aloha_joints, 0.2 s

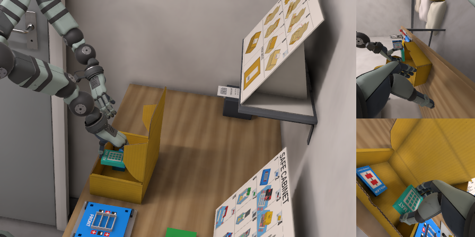R joints 137 -10 41 94 36 -7 11, 541 30 885, -2 0 -100, 100 6 -2, 64, tips 12 2 104, 18 79 105, 3 79 105, -11 79 102. L joints 164 44 -20 125 -20 -11 -131, 466 285 885, 64 6 -77, -11 99 -1, 78, tips 13 6 105, 18 -85 106, 3 -85 105, -11 -85 102. Torso joints 615. Base. Camera 796 -1135 1812, -6 84 -54, 99 14 10
[2.862, 0.763, -0.342, 2.187, -0.349, -0.185, -2.286, 0.97, 0.013, 0.006, 0.105, 0.018, -0.085, 0.106, 0.003, -0.085, 0.105, -0.011, -0.085, 0.102, 2.392, -0.182, 0.713, 1.643, 0.636, -0.122, 0.189, 0.80, 0.012, 0.002, 0.104, 0.018, 0.079, 0.105, 0.003, 0.079, 0.105, -0.011, 0.079, 0.102, 0.615, 0.000, 0.000, 0.000]

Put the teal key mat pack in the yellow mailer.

[2.864, 0.762, -0.343, 2.190, -0.349, -0.183, -2.286, 0.97, 0.013, 0.006, 0.105, 0.018, -0.085, 0.105, 0.003, -0.085, 0.105, -0.011, -0.085, 0.102, 2.294, -0.250, 0.671, 1.533, 0.676, -0.112, 0.256, 0.62, 0.014, 0.021, 0.104, 0.018, 0.068, 0.106, 0.003, 0.074, 0.104, -0.011, 0.075, 0.102, 0.615, 0.000, 0.000, 0.000]
